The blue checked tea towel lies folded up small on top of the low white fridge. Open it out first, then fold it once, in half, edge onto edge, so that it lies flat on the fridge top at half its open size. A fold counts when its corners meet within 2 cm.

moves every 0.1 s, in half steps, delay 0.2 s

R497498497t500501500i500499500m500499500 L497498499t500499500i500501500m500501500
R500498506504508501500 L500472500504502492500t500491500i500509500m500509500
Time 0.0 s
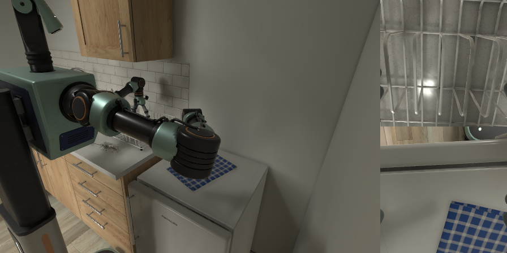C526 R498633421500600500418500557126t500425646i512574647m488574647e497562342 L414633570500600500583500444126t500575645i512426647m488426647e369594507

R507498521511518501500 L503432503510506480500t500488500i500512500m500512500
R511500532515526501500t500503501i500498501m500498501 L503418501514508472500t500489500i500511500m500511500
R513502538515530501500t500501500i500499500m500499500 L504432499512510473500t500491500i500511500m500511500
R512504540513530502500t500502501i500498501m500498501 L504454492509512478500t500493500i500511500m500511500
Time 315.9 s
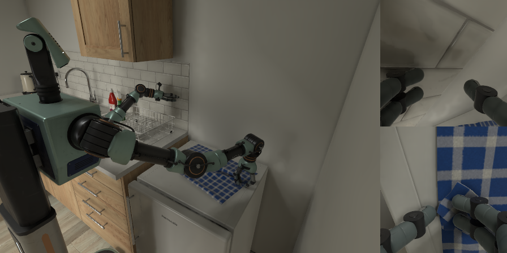C526 R564670446495600505429493570015t500484646i512516647m488517647e497613404 L473600575594524525533455417043t500531645i512471647m488470647e375619502

Rt500506500i500494500m500493499
Rt500506500i500494500m500493499
Rt500506499i500494499m500493499
Rt500506499i500493499m500494499
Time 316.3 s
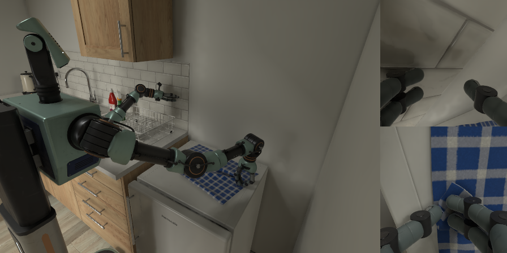C526 R564670446495600505428493570003t500490646i512510647m488511647e497613404 L473600575594524525533455417043t500531645i512471647m488470647e375619502

Rt500506500m500494500
Ri500494500m500495500
Ri500495500m500495500
Rt500510495i500492497m500492497
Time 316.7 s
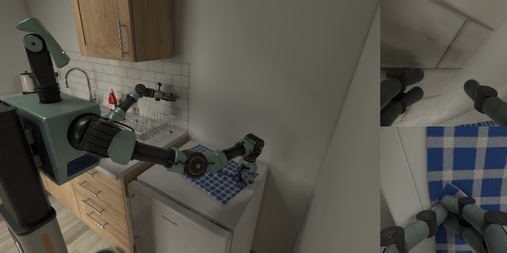C526 R564670446495600505429493570000t500496646i512505647m488505647e497613404 L473600575594524525533455417043t500531645i512471647m488470647e375619502

Rt500519490i500486493m500485493
R497500499t500524484i500481489m500481489
R497488499t500522486
R497474503
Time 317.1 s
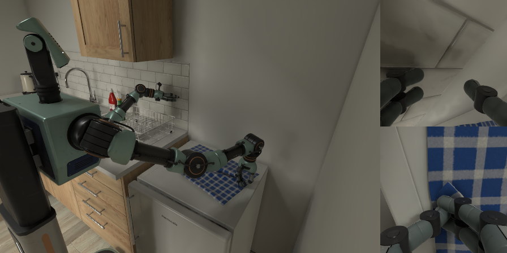C526 R564670446495600505429493570000t500500645i512502646m488502647e497613404 L473600575594524525533455417043t500531645i512471647m488470647e375619502

R504454511i500483491m500484491
R508444518
R505460513
hold
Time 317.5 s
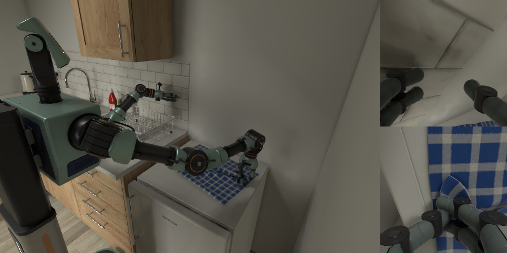C526 R565666447495600505429493570000t500501644i512501646m488500646e498611405 L473600575594525525534455417043t500531645i512471647m488470647e375619502

hold
hold
Rt500493502i500504501m500504501 L497498497
hold
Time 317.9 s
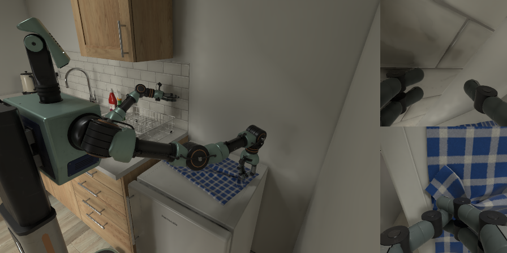C526 R566661449495600505429493570000t500501644i512500646m488500646e499607408 L473600575594525525534455417043t500531645i512471647m488470647e375619502

Rt500494501m500504501
Rt500495501
Rt500496501
Rt500497500
Ri500502500
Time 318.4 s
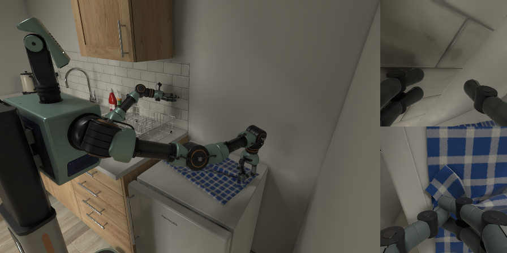C526 R566661449495600505429493570000t500497644i512503646m488502646e499607408 L473600575594524525534455417043t500531645i512471647m488470647e375619502

hold
Rt500498500i500501500m500502500
hold
Rt500497501i500503501m500504501
Rt500490502i500510502m500511502
Rt500480502i500517502m500518502
Rt500479502i500522502m500522502
Rt500484500i500516500
Rt500492500i500509500m500509500
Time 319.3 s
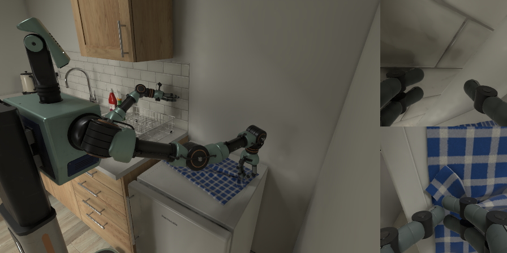C526 R566661449495600505429493570004t500489645i512510647m488510647e499607408 L473600575594524525533455417043t500531645i512471647m488470647e375619502

Rt500497500
Rm500500499
R496502493502500499500t500501501i500499500
R494516483506500504500m500499500
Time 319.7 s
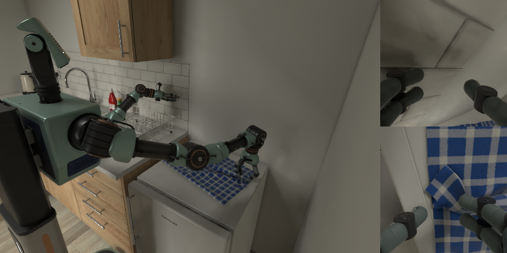C526 R566661449495600505429493570034t500474645i512525647m488525647e499607408 L473600575594524525533455417043t500531645i512471647m488470647e375619502

R495528474506500506500t500501500
R496532476504500505500
R495528487503500501500t500501500m500499500
R494520494
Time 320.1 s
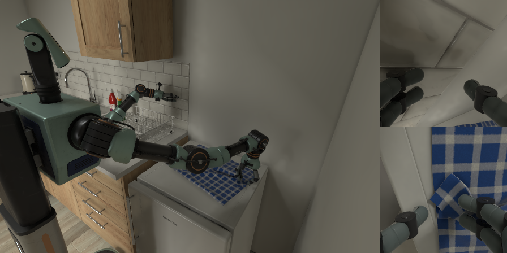C526 R566665446492599508429489569032t500475646i512524647m488524647e499609405 L473600575594524525533455417043t500531645i512471647m488470647e375619502

R495512498
R496504499
R496500499
hold
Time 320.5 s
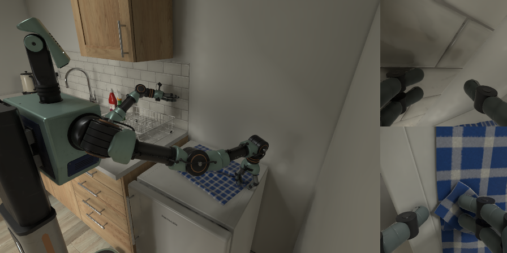C526 R566670444491599509429488569031t500475646i512524647m488524647e499610404 L473600575594524525533455417043t500531645i512471647m488470647e375619502

hold
Ri500499500
Ri500499499
R496498499
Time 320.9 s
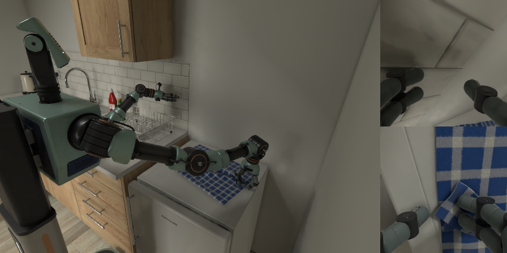C526 R566670444491599509429488569031t500476646i512524647m488524647e499610404 L473600574594524525533455417043t500531645i512471647m488470647e375619502

R496500499m500499499
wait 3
Rm500500501
Rt500505500i500496501m500496501
hold
Rt500505500i500495500m500495500
Rt500505500i500494500m500494500
R495498498t500505500i500494500m500494500
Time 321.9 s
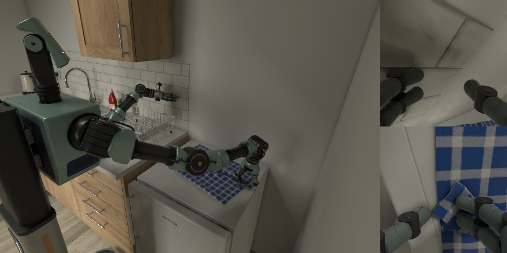C526 R566671444492599509429488569025t500479646i512521647m488521647e499610404 L473600574594524525533455417043t500531645i512471647m488470647e375619502

Rt500499500i500494500m500494500
Rt500498500i500494500m500493500
Ri500494499m500493499
Ri500494500m500493499
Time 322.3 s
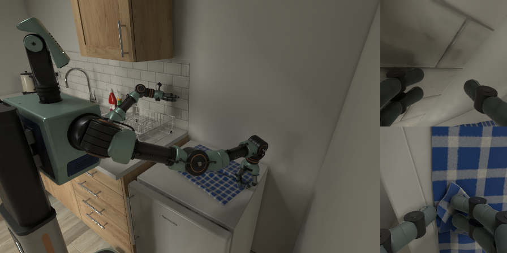C526 R566671444491599509429488569015t500484646i512516647m488517647e499610404 L473600575594524525533455417043t500531645i512471647m488470647e375619502

Ri500494500m500493499
Ri500495500m500494500
Ri500494500m500494500
Ri500494500m500494500
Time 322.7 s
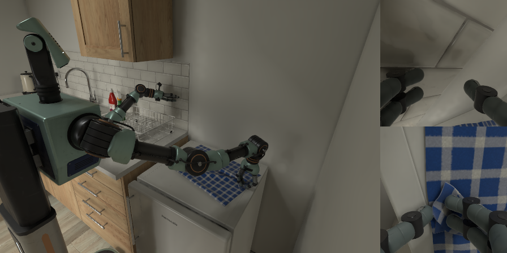C526 R566671444491599509429488569011t500481646i512509647m488509647e499610404 L473600575594524525533455417043t500531645i512471647m488470647e375619502

Ri500494500m500494500
Rt500505498i500496498m500496498
Rt500515495i500491495m500490495
Rt500523490i500485491m500484491
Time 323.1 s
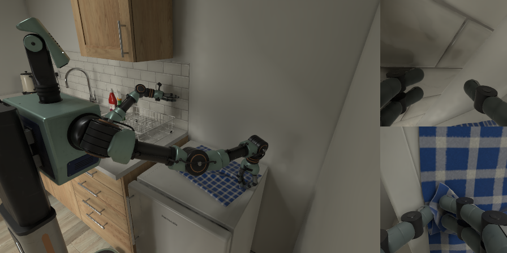C526 R565670444491599509429488569006t500481646i512503647m488504647e499610404 L473600575594524525533455417043t500531645i512471647m488470647e375619502

Rt500522490i500485492m500483491
hold
hold
R496488501t500519490
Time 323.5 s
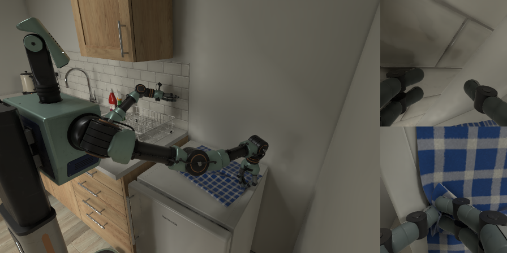C526 R566670444492599509429488569000t500487644i512499645m488501646e499610404 L473600574594524525533455417043t500531645i512471647m488470647e375619502

R498476505
R499460511
R501454516
R500464513
hold
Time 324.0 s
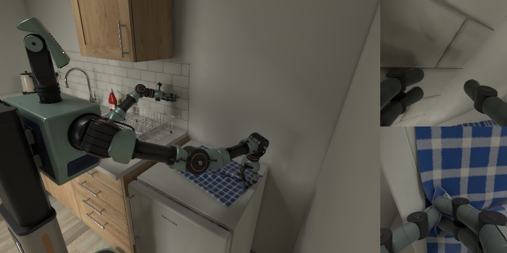C526 R566668445491599509429488569000t500488643i512498645m488500645e499609405 L473600574594525525534455417043t500531645i512471647m488470647e375619502

R495496498t500518491
hold
hold
hold
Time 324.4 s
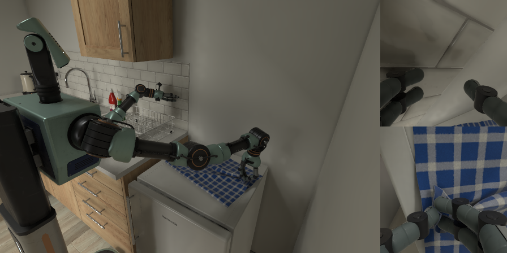C526 R567662447491599509429488569000t500488643i512498645m488500645e500606407 L473600575594524525533455417043t500531645i512471647m488470647e375619502

R506496506499492492500
R518494515499482484500
R522494520499476479500
R521494518501476478500
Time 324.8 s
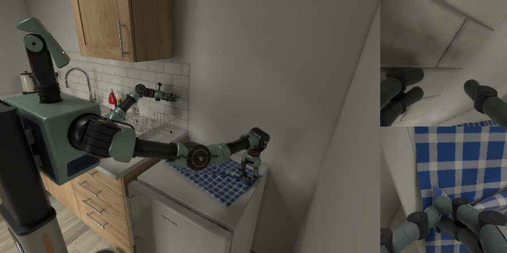C526 R568662447493599508427489568000t500488643i512498645m488500645e500606407 L473600574594524525533455417043t500531645i512471647m488470647e375619502

R520496516501478478500
R523494517499478477500
R523494517499478477500
R520494516499478479500
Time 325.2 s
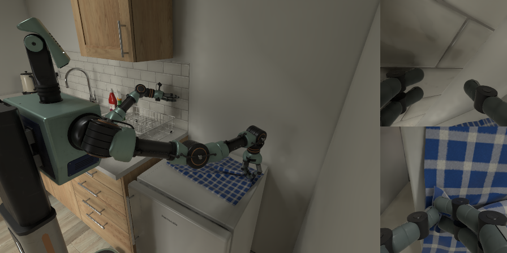C526 R573662451505600508417500556000t500488643i512498645m488500645e499606409 L473600575594525525534455417043t500531645i512471647m488470647e375619502

R511496509500486487500
hold
hold
hold
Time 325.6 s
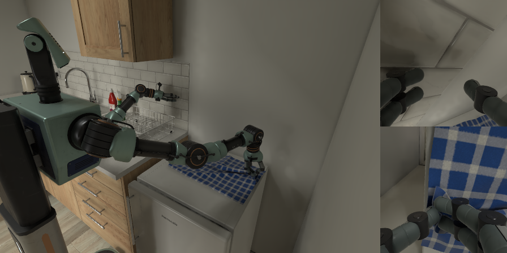C526 R578661455518598509410513542000t500488643i512498645m488500645e498607411 L473600575594524525533455417043t500531645i512471647m488470647e375619502

hold
R496510493500502500500
R495522487499504503500
R495528485499506504500
R495526487499504504500
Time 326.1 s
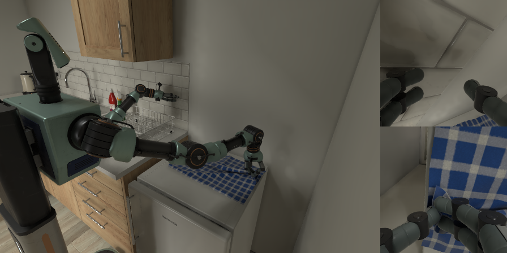C526 R579662455519598509410513542000t500488643i512498645m488500645e498607410 L473600575594524525533455417043t500531645i512471647m488470647e375619502

R494524489499502503500
R494520494
R492514496
R492510496500502500500
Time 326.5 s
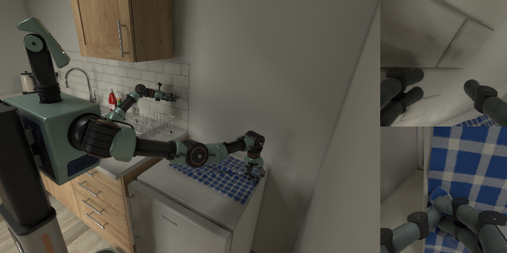C526 R579669452516598508411511544000t500488643i512498645m488500645e498606411 L473600574594525525534455417043t500531645i512471647m488470647e375619502

R480504490499506504500
R464504481497510510500
R457502474495510510500
R455502473496512512500
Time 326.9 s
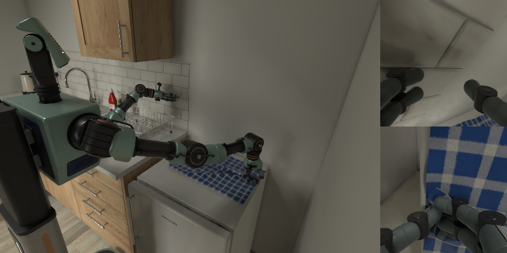C526 R578671452516598508412511545000t500488643i512498645m488500645e498608410 L473600575594524525533455417043t500531645i512471647m488470647e375619502

R455502473496512512500
R455502475494512513500
R455502475494512515500
R458502476496512514500
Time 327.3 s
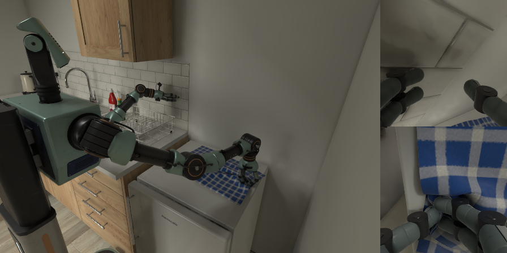C526 R569671447508600503415505553000t500488643i512498644m488500645e496616403 L473600574594524525533455417043t500531645i512471647m488470647e375619502

R471502484
hold
hold
hold
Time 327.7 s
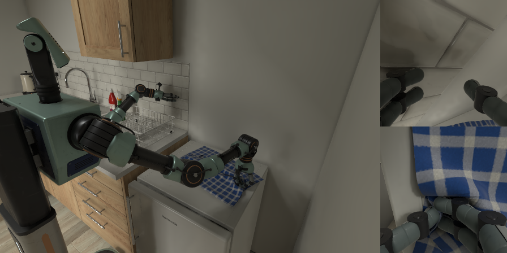C526 R562671443501600501419501559000t500488643i512498644m488500645e495620399 L473600574594524525533455417043t500531645i512471647m488470647e375619502

R495498498
R495494498
Rt500514494i500494496m500492495
Rt500505499i500505500m500503499
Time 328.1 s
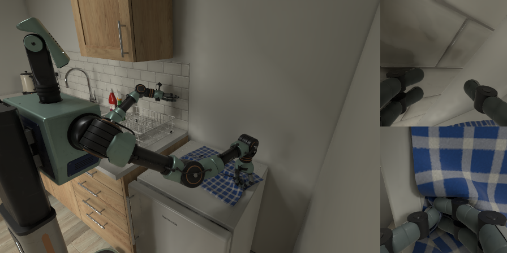C526 R561671443501600500419500559000t500488643i512498644m488500645e495620399 L473600575594524525533455417043t500531645i512471647m488470647e375619502

Rt500499502i500513502m500512501
Rt500497502i500514502m500512501
Rt500496502i500513502m500511501
Ri500509501m500505501
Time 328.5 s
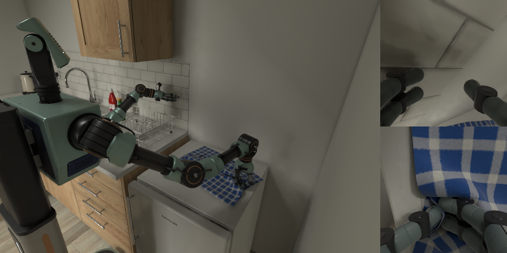C526 R561670443500600500419500559000t500489644i512505645m488506645e495620399 L473600574594524525533455417043t500531645i512471647m488470647e375619502

R497494499i500507501
R501492496
Rm500499500
Ri500498500m500499500
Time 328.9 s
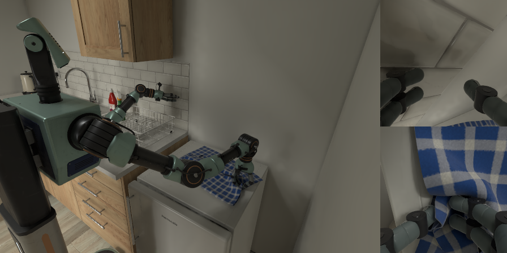C526 R561670443500600500419500559011t500486646i512515646m488513647e495620399 L473600574594524525533455417043t500531645i512471647m488470647e375619502

Rt500501500i500499500
Rt500505498i500497499m500497499
Rt500508497i500495498m500495498
R497496499
R496492495t500503499i500497499
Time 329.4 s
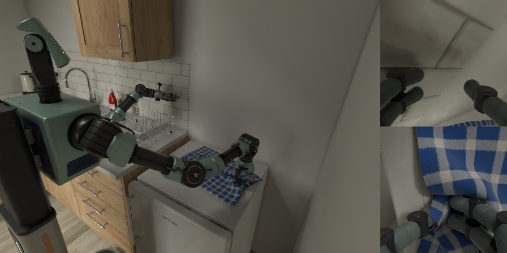C526 R562670442500600500419500559008t500488645i512515646m488512646e495620399 L473600575594524525533455417043t500531645i512471647m488470647e375619502

R496490493t500504499i500496499m500496499
Rt500511495i500491497m500491497
R497496497t500517491i500486495m500486494
Rt500517491i500487495m500485494
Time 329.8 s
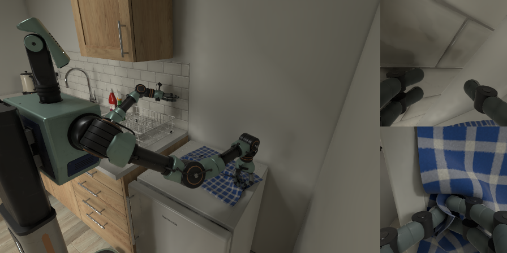C526 R562669442500600500419500559000t500494643i512510645m488508645e495620398 L473600575594524525533455417043t500531645i512471647m488470647e375619502

Rm500485493
hold
Rt500517491i500489495m500484493
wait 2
Rt500517490i500488494
hold
R497492499
R498480501
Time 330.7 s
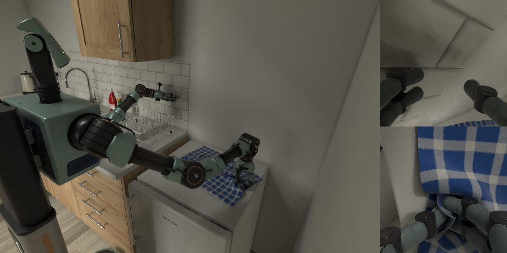C526 R562669441500600500419500559000t500496643i512507644m488508646e495620398 L473600575594524525533455417043t500531645i512471647m488470647e375619502

R501466502
R504452505
R504452507
R502468506
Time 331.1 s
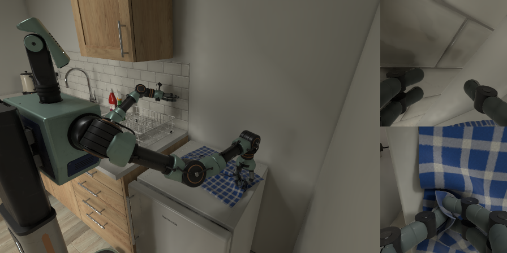C526 R562665442500600500419500559000t500496643i512507644m488508646e496619398 L473600574594524525533455417043t500531645i512471647m488470647e375619502

hold
hold
hold
hold
R492518496
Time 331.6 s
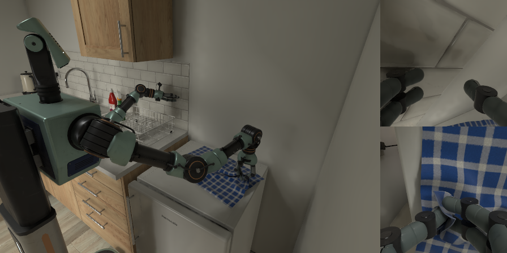C526 R563659443500600500419500559000t500496643i512506644m488508646e497616400 L473600575594525525534455417043t500531645i512471647m488470647e375619502

R490538495
R492544494
R494532496
R495518498t500511494i500493497m500489495
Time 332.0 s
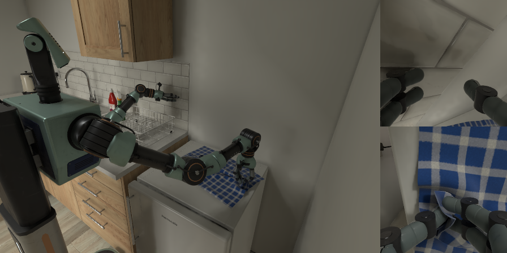C526 R563665442500600500419500559000t500496643i512506644m488508646e496618399 L473600574594524525533455417043t500531645i512471647m488470647e375619502

Rt500499499i500501500m500499499
Rt500490502i500507502m500505501
Rt500489502i500508502m500507501
Rt500488503i500508502m500507501
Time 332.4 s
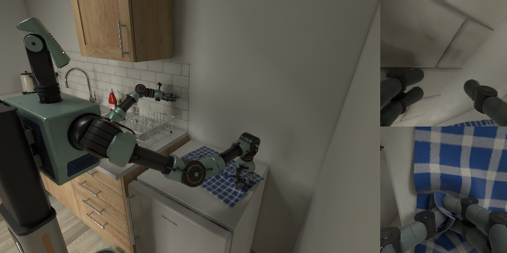C526 R562669442500600500419500559000t500495643i512507644m488508646e495619399 L473600574594524525533455417043t500531645i512471647m488470647e375619502

Rt500495501i500504501m500504500
Rt500499500i500501500m500501500
Rt500501500
R497492499
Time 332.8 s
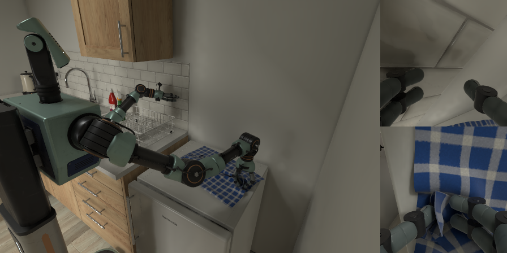C526 R562669442500600500419500559014t500484646i512515646m488515646e495619399 L473600575594525525534455417043t500531645i512471647m488470647e375619502

R497488499t500504499i500497499m500498499
R496488499t500507497i500495498m500495498
R495488498t500499500i500500501m500500501
Rt500498501i500502501m500501501
R497494499
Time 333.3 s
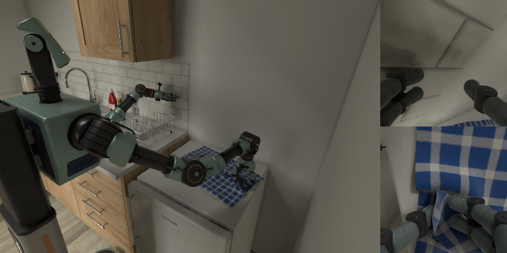C526 R562667442500600500419500559008t500487644i512512646m488513646e495619399 L473600575594524525533455417043t500531645i512471647m488470647e375619502

hold
hold
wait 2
R496498499t500504500i500496500m500496500
Rt500505500i500495500m500495500
